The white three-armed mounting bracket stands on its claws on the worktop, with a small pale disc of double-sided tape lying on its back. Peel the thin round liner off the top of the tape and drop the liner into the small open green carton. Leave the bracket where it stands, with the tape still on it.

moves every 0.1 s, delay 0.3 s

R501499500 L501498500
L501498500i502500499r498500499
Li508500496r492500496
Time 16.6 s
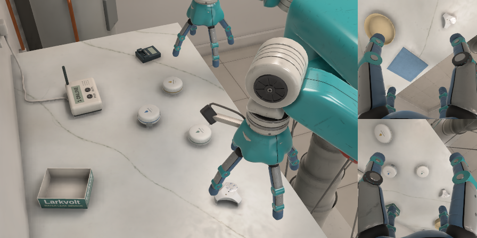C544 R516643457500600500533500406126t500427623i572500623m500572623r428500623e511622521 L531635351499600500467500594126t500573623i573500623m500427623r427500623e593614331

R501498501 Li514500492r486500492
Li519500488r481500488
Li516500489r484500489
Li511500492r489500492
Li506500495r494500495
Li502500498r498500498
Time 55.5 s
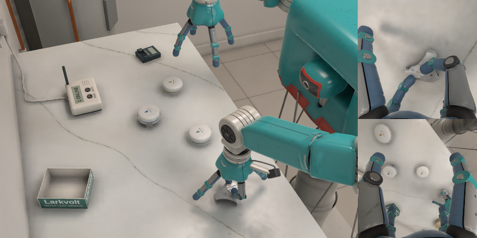C544 R516643457500600500533500406126t500427623i572500623m500572623r428500623e511622521 L531701394499600502532502405016t500515609i586500616m500486610r410500614e577620343

L501503500501500500500
L501504499502500500500
L502504499503500501500
L502504499503500501500
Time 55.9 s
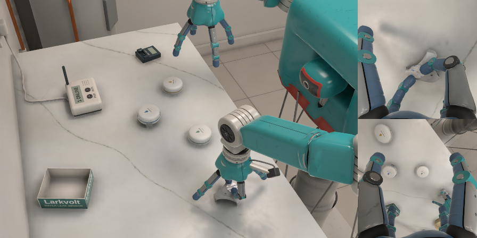C544 R516643457500600500533500406126t500427623i572500623m500572623r428500623e510622521 L531701394499600502532502405015t500515609i586500616m500486609r410500614e577620343

L502504500503500500500
L502505500503500500500
L501505499503501501500
L502505499503501501500
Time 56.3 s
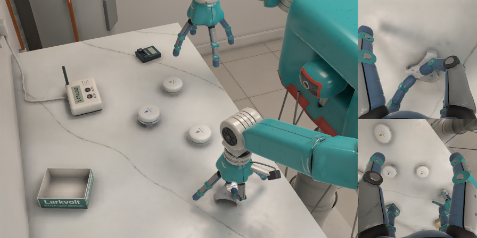C544 R516643457500600500533500406126t500427623i572500623m500572623r428500623e510622521 L531701394498600505532506405015t500514608i586500616m500486609r410500614e578621341

L502505500504500500500
L501506500
L501506500502500500500
hold
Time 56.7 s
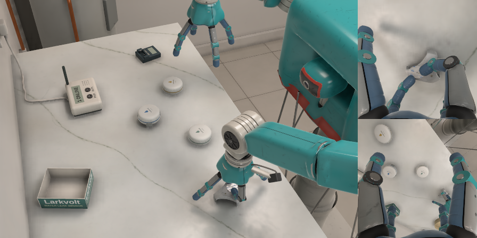C544 R516643457500600500533500406126t500427623i572500623m500572623r428500623e510622521 L531701394496599509531510406015t500514607i586500616m500485609r410500614e579621340

hold
L502504500499500499500
R500499500 L502503500498500498500
L501502500497500498500
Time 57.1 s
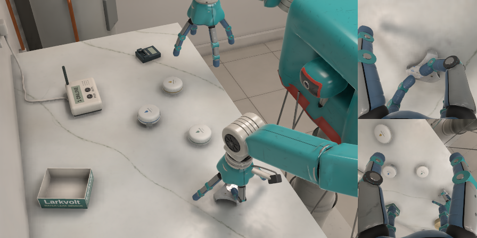C544 R516643457500600500533500406126t500427623i572500623m500572623r428500623e510622521 L531701394496599512531512406015t500514607i586500616m500486609r410500614e580622339

L501501500497500499500
L501499500497500499500
L501498500497500499500
L501497500496500499500
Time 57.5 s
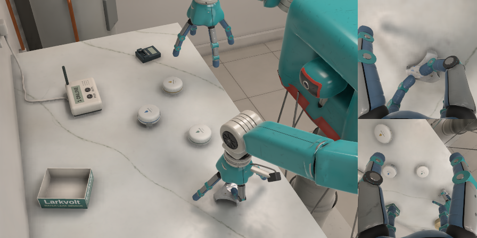C544 R516643457500600500533500406126t500427623i572500623m500572623r428500623e510623521 L531701394498600508532508405015t500514608i586500616m500486610r410500614e579621340

L501496500496500499500
L501495501497500499500
L501495501497500498500
hold
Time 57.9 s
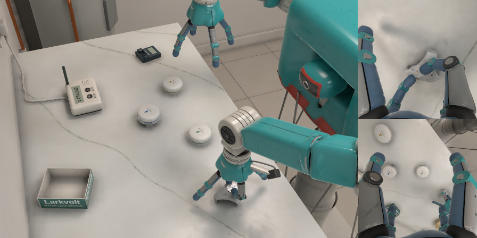C544 R516643457500600500533500406126t500427623i572500623m500572623r428500623e510623521 L531701393499600502532502405015t500514609i586500616m500487610r410500614e578620342

hold
hold
L500499500501500502500
L499500500502499503500
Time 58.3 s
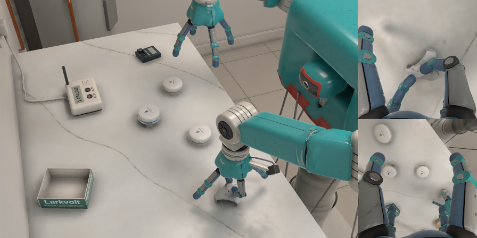C544 R516643457500600500533500406126t500427623i572500623m500572623r428500623e511622521 L531700393501600499532499405015t500515610i586500616m500487610r410500614e576619344

L500501500502499502500
L501501500
L501501500
L501502500
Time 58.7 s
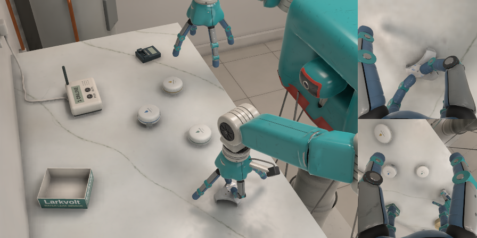C544 R516643457500600500533500406126t500427623i572500623m500572623r428500623e511623521 L531700393499600501533501405015t500515610i586500616m500487610r410500614e577619343

L501502500502500500500
L501502500504500501500
L501503500505500502500
L501504500505500502500
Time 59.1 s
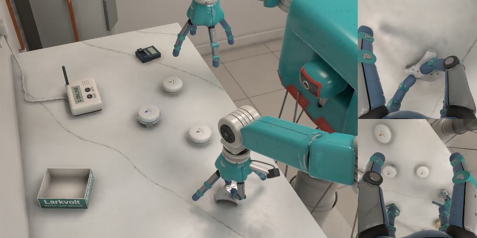C544 R516643457500600500533500406126t500427623i572500623m500572623r428500623e511623521 L531701393498600502532502405015t500515609i586500616m500487610r410500614e577620343

L501505500505500501500
L501506500506500501500
L501507500506500502500
L501508500506500502500
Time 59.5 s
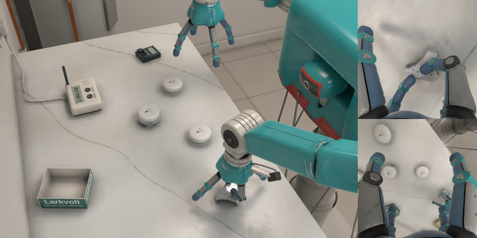C544 R516643457500600500533500406126t500427623i572500623m500572623r428500623e510623521 L530701393496600508532509406015t500515609i586500616m500487609r410500614e579621340

L501509500505501501500
L501510500505501501500
L501510500506500501500
L501511500506500501500
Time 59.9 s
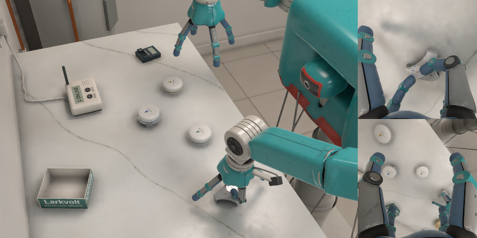C544 R516643457500600500533500406126t500427623i572500623m500572623r428500623e510623521 L530701393493599516532517407015t500514608i586500616m500486608r410500614e582623337

L502512500506500501500
L502512500506500501500
hold
hold
